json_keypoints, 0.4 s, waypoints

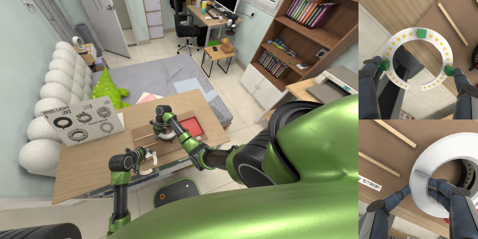R 498 -34 874, 0 0 -100, 62 -79 0, 28, tips 0 -21 144, 12 24 146, -12 24 146. L 341 110 938, 0 0 -100, 65 -76 0, 126, tips 0 77 144, 12 -76 145, -12 -76 145. Base. Camera 98 -24 1705, 49 -19 -85, -35 -94 0
{"right": {"points": [498.3, -34.0, 993.7, 483.3, -15.0, 873.8, 512.7, -52.6, 873.6], "thumb": [0.0, -20.8, 144.2], "index": [11.5, 23.8, 146.4], "middle": [-11.5, 24.1, 146.1]}, "left": {"points": [341.0, 110.7, 1058.4, 387.9, 54.9, 938.3, 293.1, 166.1, 938.4], "thumb": [0.0, 77.0, 144.1], "index": [11.5, -75.8, 145.3], "middle": [-11.5, -76.4, 145.1]}, "base": [0.0, 0.0, 0.000]}

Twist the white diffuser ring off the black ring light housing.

{"right": {"points": [486.6, 105.9, 998.0, 477.1, 118.6, 877.9, 495.9, 91.5, 878.1], "thumb": [0.0, 8.7, 128.5], "index": [11.5, -3.9, 135.6], "middle": [-11.5, -3.6, 135.4]}, "left": {"points": [340.9, 111.1, 1058.3, 386.2, 57.2, 938.2, 294.7, 164.5, 938.4], "thumb": [0.0, 68.9, 147.2], "index": [11.5, -70.6, 147.1], "middle": [-11.5, -68.5, 148.1]}, "base": [0.2, -0.1, 0.000]}
